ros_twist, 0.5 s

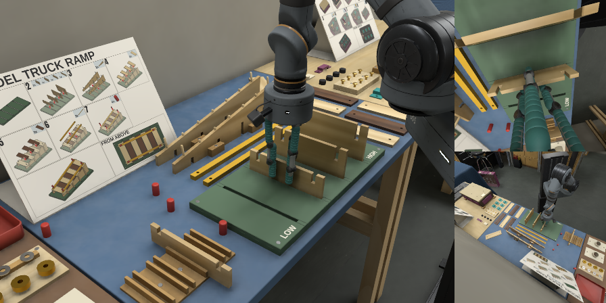R 357 -160 29, -1 0 -100, -99 17 1, 34. Base. Camera 487 691 572, -1 -87 -50, -100 1 0

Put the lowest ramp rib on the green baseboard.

twist: {linear: {x: 0.019, y: 0.024, z: 0.092}, angular: {x: 0.00, y: 0.00, z: 0.00}}
gripper: {position: 0.034}
cmd_vel: {linear: {x: 0.000, y: 0.000}, angular: {z: 0.000}}
